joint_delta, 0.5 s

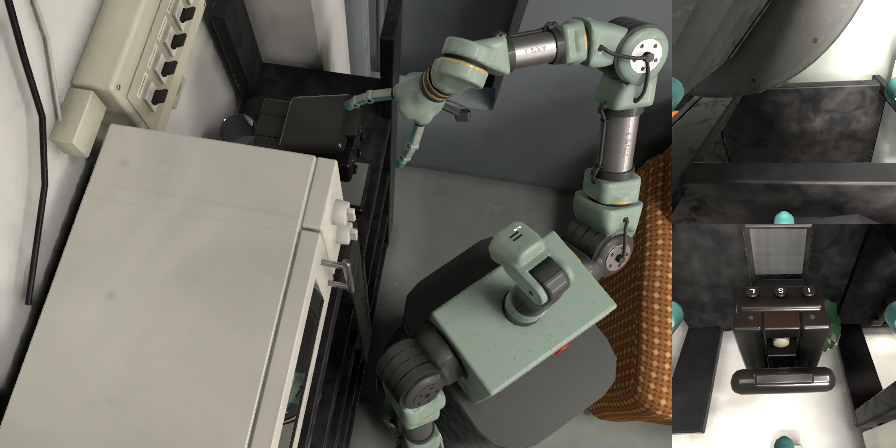R joints 144 26 -104 100 -74 79 124, 438 -9 1429, 32 38 -87, -31 91 28, 142, tips 0 -82 147, 71 41 147, -71 41 146. L joints -22 6 -11 48 3 -21 2, 49 242 468, 12 1 -99, -94 32 -11, 142, tips 0 82 147, 71 -41 147, -71 -41 147. Torso joints 491. Camera -36 332 2484, 32 -13 -94, -55 -83 -7

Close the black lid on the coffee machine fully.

R464459480487488443531500t500501500i500500501m500500500 L499500500502500499500500
